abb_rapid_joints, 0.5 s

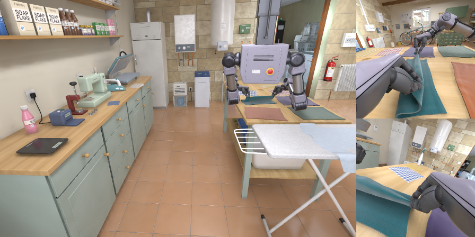R joints 0 16 117 46 -64 -8, 497 -209 890, 16 42 -89, 90 31 31, 0, tips 15 38 125, 21 51 126, 5 45 63, -12 43 56, -28 40 51. L joints 10 -9 108 52 -103 -25, 422 28 890, -35 -48 -81, -57 79 -22, 0, tips 15 -38 125, 21 -52 126, 5 -45 63, -12 -43 55, -28 -40 51. Torso joints 454. Base. Camera -1530 188 1459, 88 26 -39, 26 -96 -4
T_ROB_R: MoveAbsJ [-0.4,15.5,117.4,45.7,-64.4,-7.6], vmax, fine, tool0;
T_ROB_R: g_MoveTo 0.0;
T_ROB_R: Set_thumb [14.8,37.6,125.1];
T_ROB_R: Set_index [20.7,50.9,125.8];
T_ROB_R: Set_middle [5.0,44.9,62.6];
T_ROB_R: Set_ring [-11.8,42.9,55.6];
T_ROB_R: Set_little [-27.7,39.9,50.6];
T_ROB_L: MoveAbsJ [10.3,-9.2,107.7,51.5,-103.0,-25.4], vmax, fine, tool0;
T_ROB_L: g_MoveTo 0.0;
T_ROB_L: Set_thumb [15.1,-37.6,125.1];
T_ROB_L: Set_index [20.9,-52.5,126.3];
T_ROB_L: Set_middle [5.0,-44.7,62.7];
T_ROB_L: Set_ring [-11.8,-43.4,55.5];
T_ROB_L: Set_little [-27.7,-39.8,50.7];
Set_torso [454.0];
Set_base [0.0,0.0,0.0];

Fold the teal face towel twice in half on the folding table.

T_ROB_R: MoveAbsJ [-4.7,16.9,115.1,49.3,-56.8,-12.9], vmax, fine, tool0;
T_ROB_R: g_MoveTo 0.5;
T_ROB_R: Set_thumb [16.8,55.3,119.0];
T_ROB_R: Set_index [19.8,34.2,118.9];
T_ROB_R: Set_middle [5.0,44.7,63.2];
T_ROB_R: Set_ring [-11.6,43.0,55.7];
T_ROB_R: Set_little [-27.5,40.0,50.6];
T_ROB_L: MoveAbsJ [6.6,-9.7,106.3,51.1,-99.2,-31.1], vmax, fine, tool0;
T_ROB_L: Set_thumb [16.9,-54.4,119.0];
T_ROB_L: Set_index [19.8,-33.3,117.8];
T_ROB_L: Set_middle [5.0,-44.7,62.6];
T_ROB_L: Set_ring [-11.6,-43.5,55.5];
T_ROB_L: Set_little [-27.4,-39.5,51.1];
